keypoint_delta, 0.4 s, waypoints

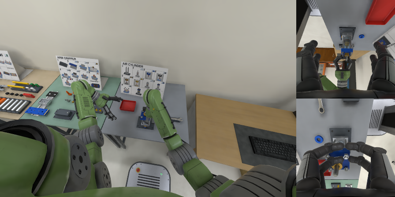R 20 696 331, -1 100 0, -14 0 -99, 2, tips 18 -10 129, 18 8 128, -18 13 130, -18 -12 130. L -216 646 379, 64 76 -10, 15 0 99, 126, tips 18 74 147, 18 -74 147, -18 -74 147, -18 74 147. Base. Camera 847, 0 81 59, 100 0 0

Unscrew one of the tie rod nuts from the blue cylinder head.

R501499500501501514497501488t500495501i500507502m500503500r500497501 L500500500500499500499501500 B500500501
